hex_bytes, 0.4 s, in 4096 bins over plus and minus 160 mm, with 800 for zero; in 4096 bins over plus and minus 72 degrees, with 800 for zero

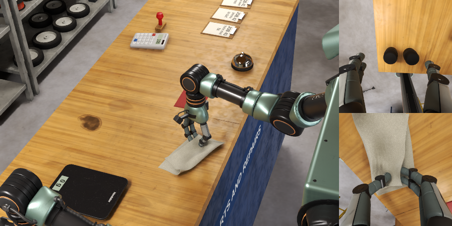R 15 1232 1342, 0 100 -6, -63 4 77, 19, tips 0 -19 145, 12 18 147, -12 18 147. L -340 1033 742, 0 100 0, 37 0 93, 126, tips 0 75 145, 12 -74 147, -12 -74 147. Camera 2182, -4 64 77, 100 6 0

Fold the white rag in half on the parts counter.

6DB7748407CD80D797D95800800800800800800800800800800800800800800800000800800800800800800800800800
